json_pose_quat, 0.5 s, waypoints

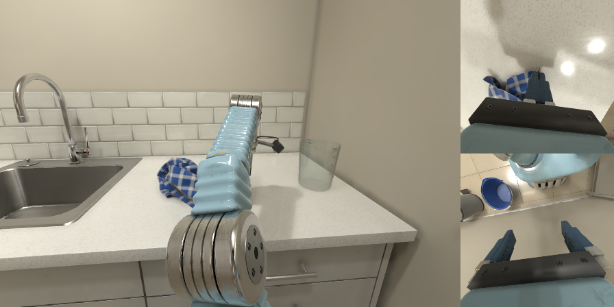R 313 -138 941, 0 0 -100, 0 100 0, 94. L 57 599 945, 0 16 -99, -25 -96 -16, 2. Camera -21 94 1203, 9 95 -29, 100 -9 0
{"right": {"position": [0.313, -0.138, 0.941], "rotation": [0.001, 0.000, -1.000, 0.001], "gripper": 0.094}, "left": {"position": [0.057, 0.599, 0.945], "rotation": [0.081, -0.989, 0.124, 0.012], "gripper": 0.002}}

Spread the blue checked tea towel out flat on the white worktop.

{"right": {"rotation": [0.001, 0.000, -1.000, 0.000]}, "left": {"position": [0.127, 0.639, 0.955], "rotation": [0.122, -0.990, -0.060, -0.024], "gripper": 0.001}}
